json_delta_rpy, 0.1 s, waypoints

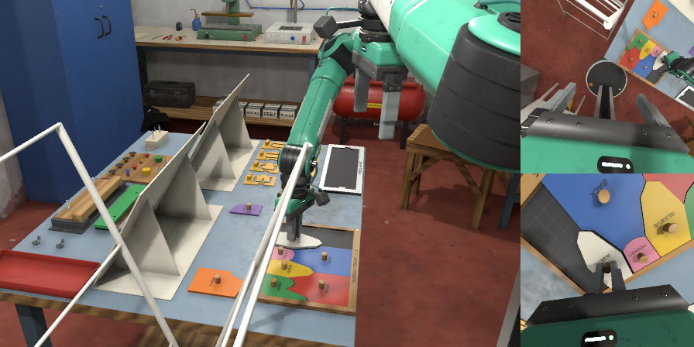R 444 -273 34, 0 0 -100, 73 69 0, 13. L 396 64 472, 0 0 -100, 0 -100 0, 110. Base. Camera 666 756 735, -12 -89 -45, -99 13 0

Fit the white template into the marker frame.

{"right": {"position": {"x": 1.0, "y": 1.2, "z": -6.2}, "rotation": {"roll": 0.0, "pitch": -0.1, "yaw": 0.1}, "grip": 0.00}, "left": {"position": {"x": 0.0, "y": -0.4, "z": 0.0}, "rotation": {"roll": 0.2, "pitch": 0.0, "yaw": 0.0}}}
